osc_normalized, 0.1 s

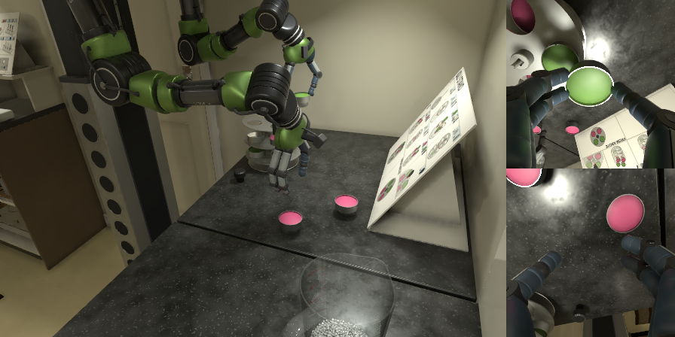R 541 -137 959, 0 0 -100, -24 -97 0, 66, tips 0 -42 145, 12 41 146, -12 41 146. L 462 170 1065, 6 -4 -100, 72 69 1, 45, tips 0 31 145, 12 -31 147, -12 -31 146. Base. Camera 771 -762 1353, -41 78 -48, 90 43 -7

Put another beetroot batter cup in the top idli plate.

[0.016, -0.063, -0.065, -0.007, 0.004, -0.027, -0.06, 0.000, 0.000, 0.000, 0.000, 0.000, 0.000, 0.000, 0.000, 0.000, -0.032, -0.092, -0.009, -0.004, -0.002, -0.009, 0.52, 0.000, 0.000, 0.000, 0.000, 0.000, 0.000, 0.000, 0.000, 0.000, 0.000, 0.000, 0.000]
